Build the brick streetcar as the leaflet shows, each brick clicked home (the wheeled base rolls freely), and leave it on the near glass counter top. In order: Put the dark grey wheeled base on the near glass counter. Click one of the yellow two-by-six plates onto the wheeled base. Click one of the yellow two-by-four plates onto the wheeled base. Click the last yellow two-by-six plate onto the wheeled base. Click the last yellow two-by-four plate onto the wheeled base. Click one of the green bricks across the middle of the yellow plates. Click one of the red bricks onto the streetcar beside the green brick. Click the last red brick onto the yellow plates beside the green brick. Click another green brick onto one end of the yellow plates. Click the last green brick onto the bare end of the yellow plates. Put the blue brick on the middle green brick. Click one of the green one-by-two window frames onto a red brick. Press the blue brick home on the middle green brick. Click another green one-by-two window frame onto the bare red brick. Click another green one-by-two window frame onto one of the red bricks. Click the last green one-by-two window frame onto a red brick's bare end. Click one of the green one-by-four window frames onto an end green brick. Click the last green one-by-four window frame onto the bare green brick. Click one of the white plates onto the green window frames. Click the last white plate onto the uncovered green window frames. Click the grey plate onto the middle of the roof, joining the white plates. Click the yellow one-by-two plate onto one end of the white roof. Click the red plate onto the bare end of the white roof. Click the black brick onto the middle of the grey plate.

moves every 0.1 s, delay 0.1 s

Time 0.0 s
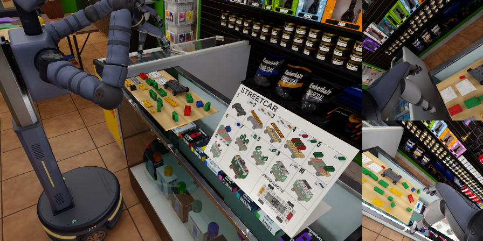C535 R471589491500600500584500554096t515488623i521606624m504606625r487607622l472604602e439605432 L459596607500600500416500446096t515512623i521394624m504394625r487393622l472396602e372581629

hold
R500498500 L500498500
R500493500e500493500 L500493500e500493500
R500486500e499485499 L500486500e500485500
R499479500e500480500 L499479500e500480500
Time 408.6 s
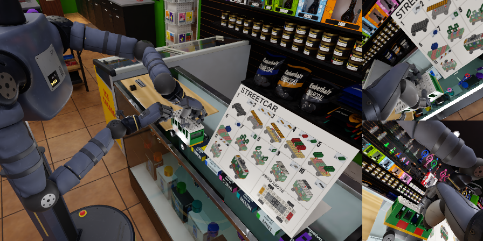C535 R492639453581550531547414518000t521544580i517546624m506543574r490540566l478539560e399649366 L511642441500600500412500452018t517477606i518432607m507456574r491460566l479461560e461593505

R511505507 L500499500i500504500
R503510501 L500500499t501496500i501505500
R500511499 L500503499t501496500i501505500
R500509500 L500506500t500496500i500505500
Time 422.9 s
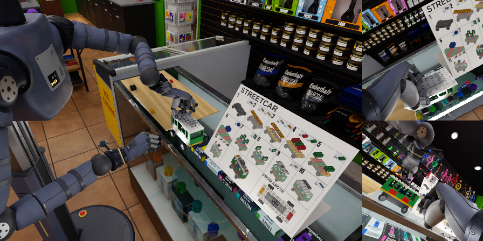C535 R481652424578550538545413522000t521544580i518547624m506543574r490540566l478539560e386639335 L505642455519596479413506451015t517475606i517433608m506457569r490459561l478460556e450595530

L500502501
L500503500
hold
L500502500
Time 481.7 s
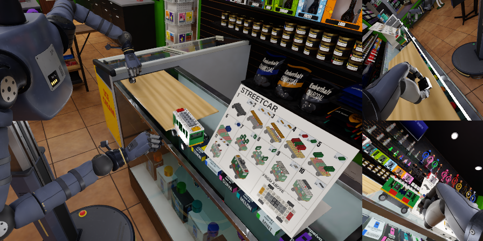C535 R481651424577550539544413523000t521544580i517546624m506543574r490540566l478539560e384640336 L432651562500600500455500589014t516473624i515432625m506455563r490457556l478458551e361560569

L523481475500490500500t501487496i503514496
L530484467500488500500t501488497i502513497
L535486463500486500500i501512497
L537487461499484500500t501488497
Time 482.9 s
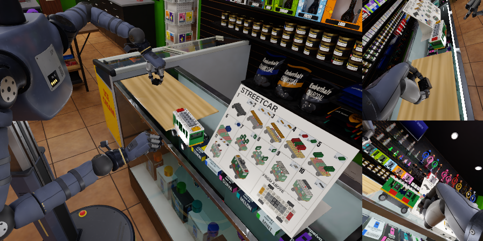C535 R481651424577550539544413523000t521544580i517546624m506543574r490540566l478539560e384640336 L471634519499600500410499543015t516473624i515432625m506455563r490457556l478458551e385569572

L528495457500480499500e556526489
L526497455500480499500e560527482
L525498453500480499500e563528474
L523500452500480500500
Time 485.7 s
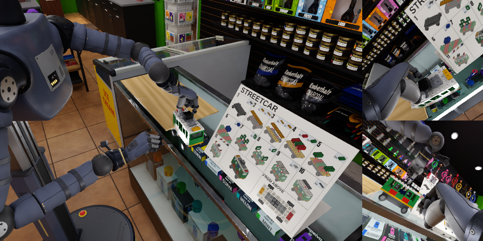C535 R481651424577550539544413523000t521544580i517546624m506543574r490540566l478539560e384640336 L506638454501600500409501458015t515474624i515432625m506455563r490457556l478458551e454599518

L500501500
hold
Lt502489498
Lt503481495i503518495m500500501r500500501l500501501
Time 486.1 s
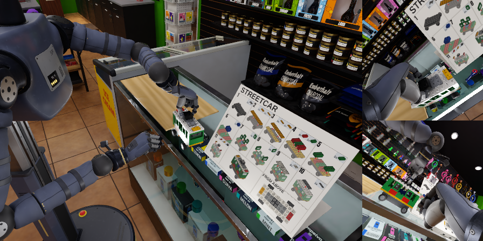C535 R481651424577550539544413523000t521544580i517546624m506543574r490540566l478539560e384640336 L506638454501600500409501458015t515474624i515432625m506455563r490457556l478458551e454599518

Lt504471490i504527490
L500502500t503470489i504529489
L500503500t503470489l501500500
L500504500i505529489m500500499r500500499
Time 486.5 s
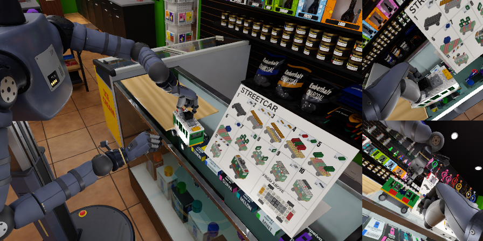C535 R481651424577550539544413523000t521544580i517546624m506543574r490540566l478539560e384640336 L506638454501600500409501458014t516472624i515432625m506455563r490457557l478459552e454599518

L500506501l500499499
L500508501
L500510501500500501500
L500511501
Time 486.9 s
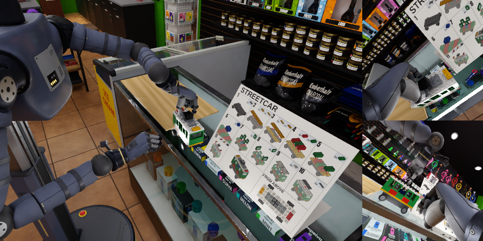C535 R481651424578550539544413522000t521544580i517546624m506543574r490540566l478539560e384640336 L506638454502600500409501458013t516472624i515432625m506455563r490457556l478458551e454599518

L501511501
R501500500 L500510502
L500510502
L501509501
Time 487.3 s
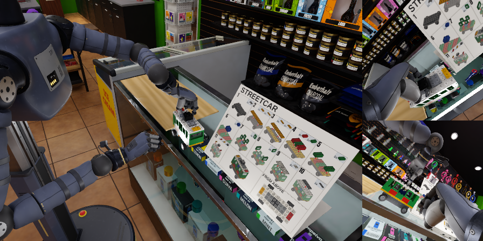C535 R481651424578549539544413522000t521544580i517546624m506543574r490540566l478539560e384640336 L506639454501600500409501458013t515472624i515432625m506455563r490457556l478458551e454600519

L501506501
L501504501
L501502500
L501502500
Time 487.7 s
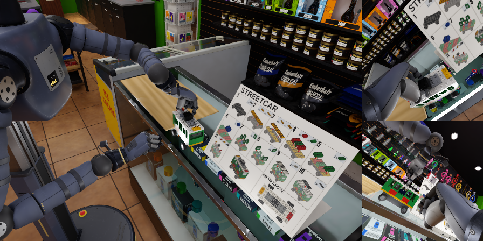C535 R481651424578550539544413523000t521544580i517546624m506543574r490540566l478539560e384640336 L506639454501600500409501458014t515472624i515432625m506455563r490457556l478458551e454600518

hold
hold
L501502501
hold
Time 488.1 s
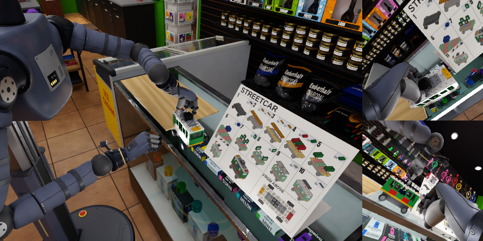C535 R481651424577550539544413523000t521544580i517546624m506543574r490540566l478539560e384640336 L506639454501600500409501458014t515472624i515432625m506455563r490457556l478458551e454600518

hold
Lt502477493i503522493
Lt501492498i501508498
Lt500501500i500499500
Lt500502500i500498500
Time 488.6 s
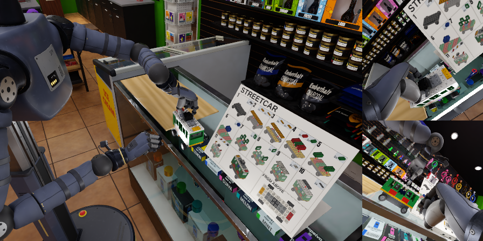C535 R481651424577550539544413523000t521544580i517546624m506543574r490540566l478539560e384640336 L506639454501600500409501458014t515473624i515432625m506455563r490457556l478458551e454600518

Lt500502500i500497500
Lt500503500i500496500
Lt500506500i500495500m500501505r500502504l501502503
Lt500507500i500497500m500501506r500501504l501503505
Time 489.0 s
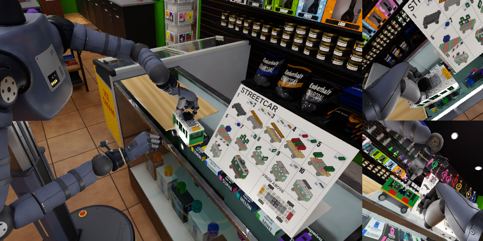C535 R481651424577550539544413523000t521544580i517546624m506543574r490540566l478539560e384640336 L506639454500600500409500458019t515476624i515429625m506455563r490457556l478458551e454600518

Lm500500506r500502507l500501503
Lt500501500m500500506l500501505
Lt500499500m500500505r500500503
Lt500498500m500500504r500500502l501501504
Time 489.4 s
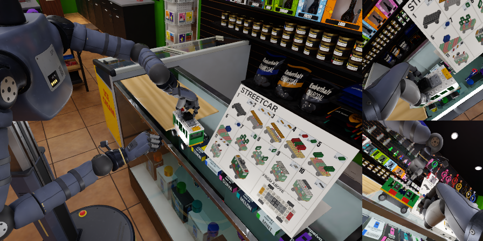C535 R481651424577550539544413523000t521544580i517546624m506543574r490540566l478539560e384640336 L506640454500600500409500458027t515483624i515426625m506456570r490460563l478460556e454600518

Lr500500502l501500502
hold
Lr500500501
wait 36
L500498500
L500496500
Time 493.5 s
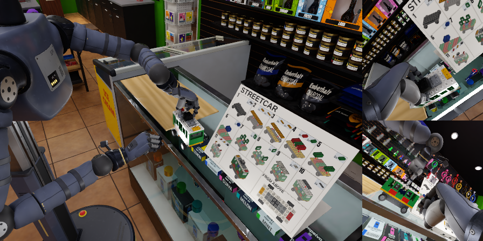C535 R481651424577550539544413523000t521544580i517546624m506543574r490540566l478539560e384640336 L506640454500600500409501458025t515481624i515426625m507456574r490460566l479461560e454600518

L500492500
L499488500
L499482500
R499499499 L500477500
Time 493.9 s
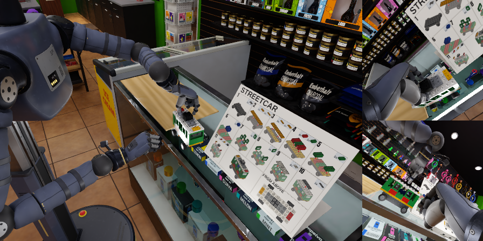C535 R481651424577550539544413523000t521544580i517546624m506543574r490540566l478539560e384640336 L506636454500600500409500458025t515481624i515426625m507456574r490460566l479461560e455599518

R494495493 L499476502e504487502
R487490486 L497477506e502487506
R483487483 L494478514e498489513
R483486483 L490480520e495490519
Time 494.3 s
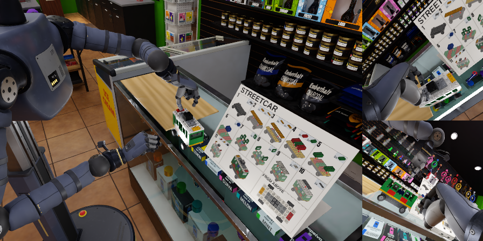C535 R479649421577550539544413523000t521544580i517546624m506543574r490540566l478539560e382638333 L506627455500600500409501458025t515481624i515426625m507456574r490460566l479461560e456594519

R486488486 L489483522e494487522
R490491489 L490488522e493484523
R495495494 L493492518e493487520
L494495513
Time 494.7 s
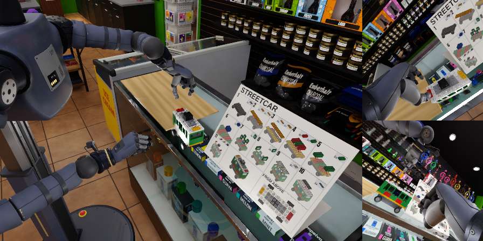C535 R472644415577550539544413523000t521544580i517546624m506543574r490540566l478539560e377632326 L502619464501600500409501458025t515481624i515426625m507456574r490460566l479461560e453588528

L496497507
R500500500
L500500500
hold
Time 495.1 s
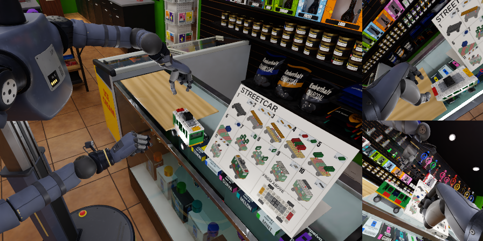C535 R472644414577550539544413523000t521544580i517546624m506543574r490540566l478539560e377632325 L500618467501600500409501458025t515481624i515426625m507456574r490460566l479461560e452587532

hold
hold
R500500500
R500501499
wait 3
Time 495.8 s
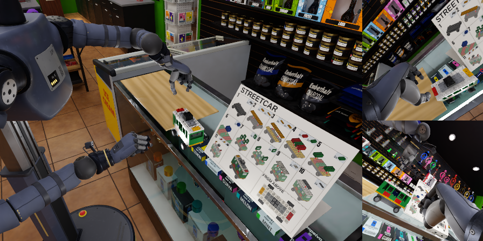C535 R472644414577550539544413522000t521544580i517546624m506543574r490540566l478539560e377632325 L500618467500600500409501458025t515481624i515426625m507456574r490460566l479461560e452587532

hold
hold
hold
hold
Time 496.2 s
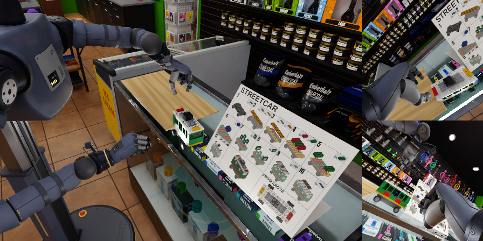C535 R472644414577550539544413523000t521544580i517546624m506543574r490540566l478539560e377632325 L500618467500600500409501458025t515481624i515426625m507456574r490460566l479461560e452587532

hold
hold
hold
hold
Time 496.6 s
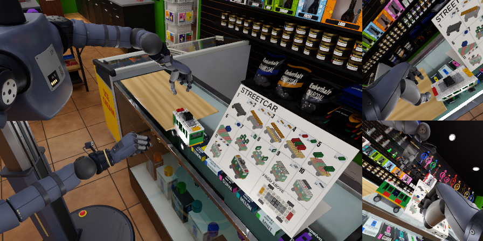C535 R472644414577550539544413523000t521544580i517546624m506543574r490540566l478539560e377632325 L500618467500600500409501458025t515481624i515426625m507456574r490460566l479461560e452587532

done
